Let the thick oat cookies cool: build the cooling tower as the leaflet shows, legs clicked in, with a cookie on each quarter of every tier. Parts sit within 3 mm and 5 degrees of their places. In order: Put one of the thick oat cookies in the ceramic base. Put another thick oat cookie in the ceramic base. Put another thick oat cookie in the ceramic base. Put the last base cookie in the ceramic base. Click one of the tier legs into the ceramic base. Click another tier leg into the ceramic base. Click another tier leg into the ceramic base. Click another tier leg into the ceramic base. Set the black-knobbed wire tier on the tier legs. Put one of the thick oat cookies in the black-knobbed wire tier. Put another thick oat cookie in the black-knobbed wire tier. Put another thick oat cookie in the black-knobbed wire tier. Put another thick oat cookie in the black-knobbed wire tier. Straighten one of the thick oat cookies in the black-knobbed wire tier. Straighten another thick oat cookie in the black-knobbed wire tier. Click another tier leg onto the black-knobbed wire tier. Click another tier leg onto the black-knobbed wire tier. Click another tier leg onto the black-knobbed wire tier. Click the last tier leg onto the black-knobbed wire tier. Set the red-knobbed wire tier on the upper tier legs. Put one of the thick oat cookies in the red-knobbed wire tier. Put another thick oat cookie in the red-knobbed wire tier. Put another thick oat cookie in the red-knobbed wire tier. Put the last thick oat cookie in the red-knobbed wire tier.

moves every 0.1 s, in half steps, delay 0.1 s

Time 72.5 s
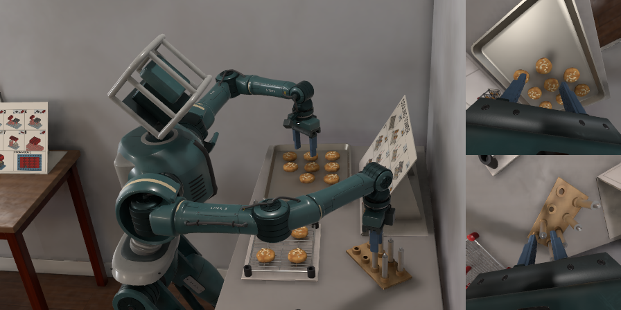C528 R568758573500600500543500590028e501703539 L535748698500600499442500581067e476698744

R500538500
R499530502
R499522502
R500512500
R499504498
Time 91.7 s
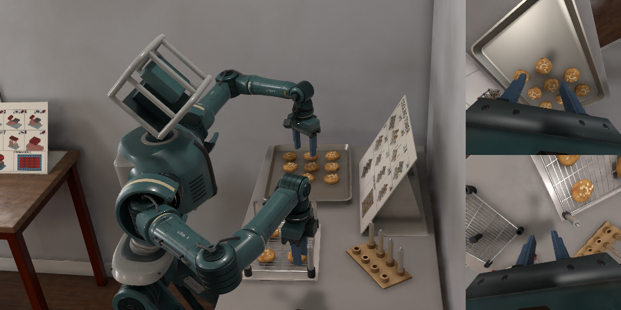C528 R514746552501600500543499590032e466698494 L535748698500600499442500581067e476698744

R461508413e417502458
R461508413498500501503
R461506413498500501500
R463508413
R461510413
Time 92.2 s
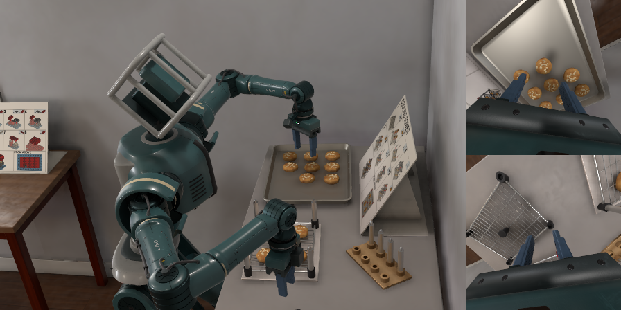C528 R503748527500600500543499590038e442700484 L535748698500600499442500581067e476698744

R459510416
R462512417
R465520420500500500505
R475542443
R485564467
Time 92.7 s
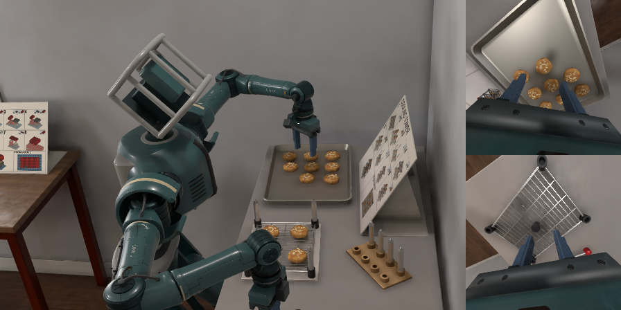C528 R493754507501600501543499590043e422702483 L535748698500600499442500581067e476698744

R492568486498500501497
R497560497
R498548501
R500538500
R501526502
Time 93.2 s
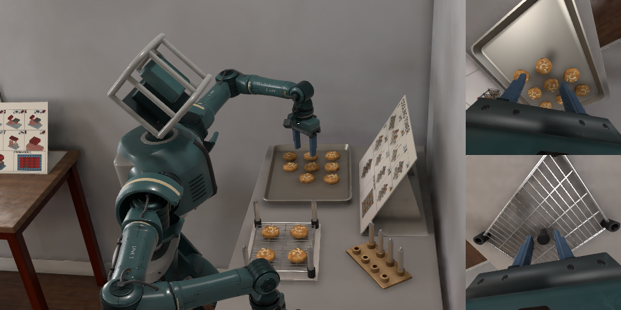C528 R492769505500600500543500590040e421703483 L535748698500600499442500581067e476698744

R502514501
R500506500
hold
hold
hold
R500500500500500500460
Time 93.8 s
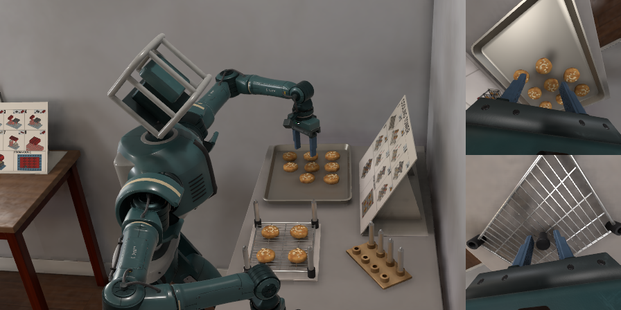C528 R492771505500600500543500590040e422703483 L535748698500600499442500581067e476698744

hold
hold
hold
hold
hold
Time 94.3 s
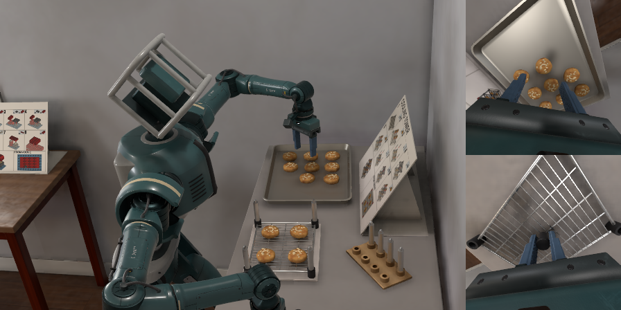C528 R492771505500600500543500590023e422703483 L535748698500600499442500581067e476698744

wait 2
R500496500
R498490501
R499480502
R501470502
R502460501
R502452501
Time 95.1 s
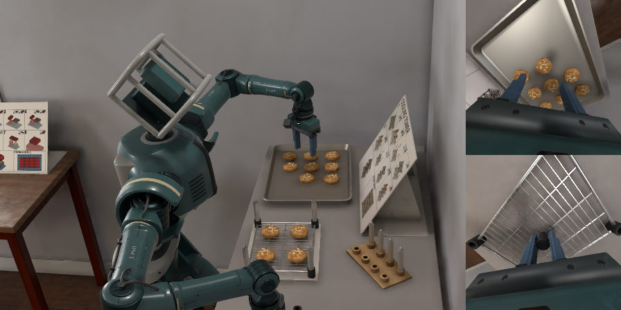C528 R492766505500600500543500590023e421703483 L535748698500600499442500581067e476698744

R502442499
R499434498
R500426500
R502424506500502500500
R503426518500504500500
